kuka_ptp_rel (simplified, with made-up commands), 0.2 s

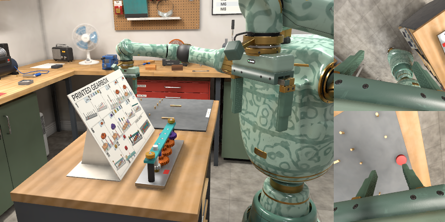R joints 118 86 -102 70 131 -120 -16, 398 -652 122, 0 2 -100, 66 -75 -2, 58. L joints 136 50 -102 90 164 -135 91, 485 305 295, 0 0 -100, 0 -100 0, 110. Torso joints 287. Base. Camera 894 715 490, -44 -84 -31, -88 47 -3

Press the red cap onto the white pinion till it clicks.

R: PTP_REL {A1 -0.36, A2 -3.50, A3 -8.14, A4 -8.90, A5 -0.97, A6 10.05, A7 -12.96}
L: PTP_REL {A1 0.12, A2 0.05, A3 -0.06, A4 0.10, A5 0.05, A6 0.02, A7 0.04}
